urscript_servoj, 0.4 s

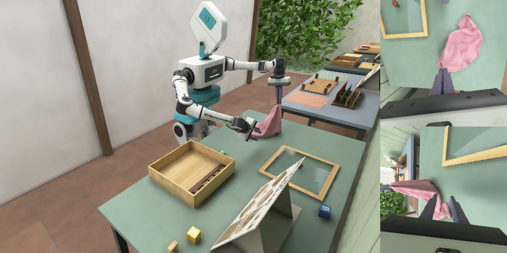R joints 76 44 -93 76 135 -50 13, 559 -101 86, 10 78 -62, -6 -62 -78, 40. L joints 88 29 -70 83 78 -104 -33, 560 166 221, 16 2 -99, -98 -11 -16, 3. Torso joints 360. Base. Camera 1051 -1226 801, -60 64 -48, 74 67 -3
servoj([1.3282, 0.7680, -1.6273, 1.3198, 2.3619, -0.8674, 0.2240]) # right
rq_move(175) # right
servoj([1.5364, 0.5084, -1.2213, 1.4433, 1.3557, -1.8089, -0.5814]) # left
rq_move(249) # left
set_torso([0.360])
set_base([0.000, 0.000, 0.0000])

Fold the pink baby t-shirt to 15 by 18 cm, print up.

servoj([1.2835, 0.7620, -1.5856, 1.2791, 2.4190, -0.8597, 0.1820]) # right
servoj([1.5765, 0.5133, -1.2433, 1.4504, 1.3870, -1.8104, -0.5764]) # left
rq_move(252) # left
set_torso([0.359])
set_base([0.000, 0.000, -0.0002])
